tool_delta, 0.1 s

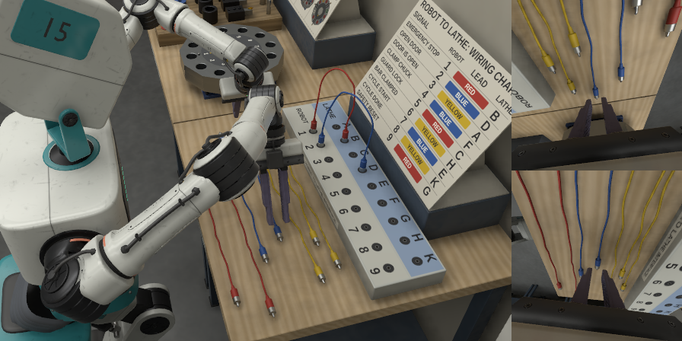R 48 920 808, 11 88 -47, 98 -1 21, 24. L -36 920 1185, -10 88 47, -97 1 -23, 23. Base. Camera 973, 0 69 72, 100 0 0

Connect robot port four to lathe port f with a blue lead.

R504500506500498499500 L504500506499498501500
